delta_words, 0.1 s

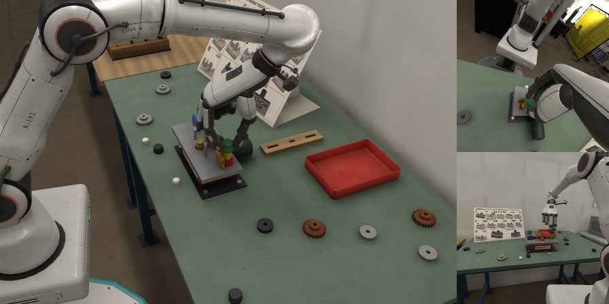R -2 615 788, 0 100 -2, -100 0 2, 16, tips 21 45 176, 34 81 177, 9 84 177, -15 61 79, -31 60 73. Base. Camera 755, 0 64 77, 100 0 0

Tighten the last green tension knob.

R left 1 up 1 tipaway 1 cw 10 close 15t500510497i499495498m500495498r500501500l501500500 B500500500
